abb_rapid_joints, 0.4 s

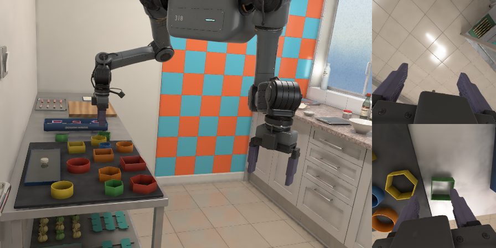R joints -49 19 40 110 -73 -47 82, 89 -481 94, 0 0 -100, -55 -83 0, 59. L joints -16 -4 29 122 14 -107 -43, 274 421 190, 0 0 -100, 0 -100 0, 94. Torso joints 667. Base. Camera 1080 726 524, -78 -57 -26, -61 79 9
T_ROB_R: MoveAbsJ [-48.6,19.1,40.3,109.7,-72.8,-47.4,82.4], vmax, fine, tool0;
T_ROB_R: g_MoveTo 58.7;
T_ROB_L: MoveAbsJ [-16.0,-4.5,29.3,122.5,13.9,-106.8,-42.7], vmax, fine, tool0;
T_ROB_L: g_MoveTo 94.0;
Set_torso [667.3];
Set_base [0.0,0.0,0.0];

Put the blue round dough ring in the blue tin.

T_ROB_R: MoveAbsJ [-44.0,22.3,25.9,115.4,-72.5,-54.9,97.0], vmax, fine, tool0;
T_ROB_L: MoveAbsJ [-15.9,-4.4,29.4,122.5,13.9,-107.0,-42.7], vmax, fine, tool0;
